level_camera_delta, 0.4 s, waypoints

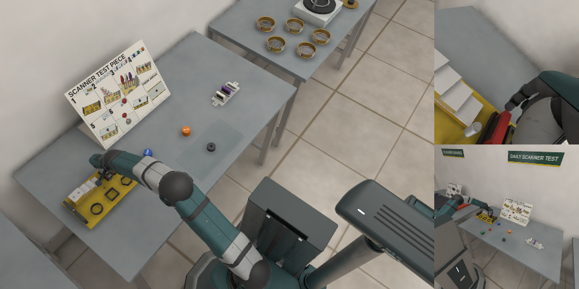R -409 1254 644, 0 100 0, -78 0 62, 43, tips 15 6 124, 15 87 125, 6 43 72. Base. Camera 1301, 4 85 53, 100 -5 0

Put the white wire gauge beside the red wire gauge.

R500498500500500500499t500500500i500501500m500501502 B500500500
